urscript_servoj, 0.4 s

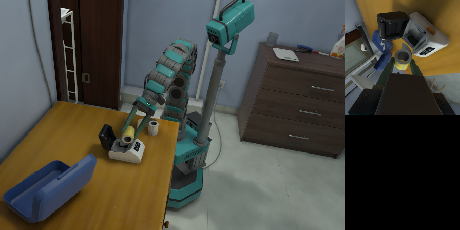R joints -35 0 -2 22 -13 15 151, 554 301 882, 71 27 -65, -70 42 -58, 42. Torso joints 215. Camera 1010 992 1539, -57 -60 -56, -78 61 14
servoj([-0.6101, -0.0002, -0.0271, 0.3887, -0.2187, 0.2534, 2.6309])
rq_move(121)
set_torso([0.215])

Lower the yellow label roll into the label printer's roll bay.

servoj([-0.5809, 0.0037, 0.0419, 0.3789, -0.1888, 0.2812, 2.7614])
rq_move(142)
